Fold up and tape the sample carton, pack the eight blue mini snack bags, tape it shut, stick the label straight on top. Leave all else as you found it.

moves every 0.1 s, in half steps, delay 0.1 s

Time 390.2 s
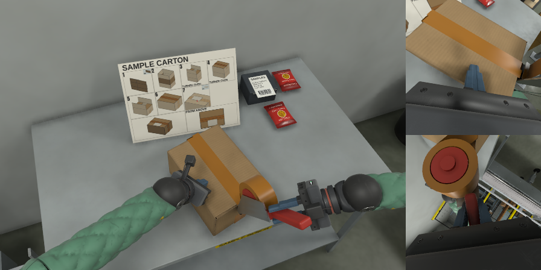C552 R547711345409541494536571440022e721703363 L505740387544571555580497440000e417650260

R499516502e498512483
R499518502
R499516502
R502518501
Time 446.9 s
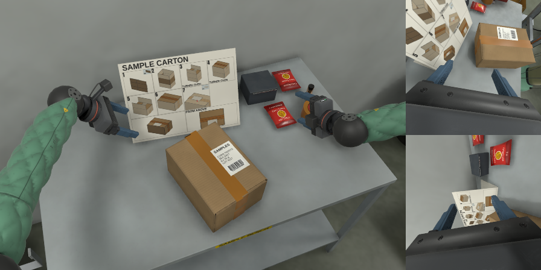C552 R579711438462546580521589459080e722648399 L450712422565571527541497409090e421643281

hold
hold
hold
hold
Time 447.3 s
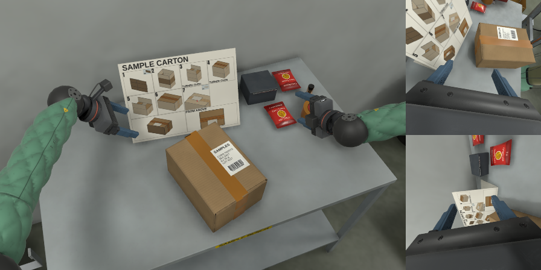C552 R579711439462546580521589459080e722648399 L450712422565571527541497409090e421643281

done
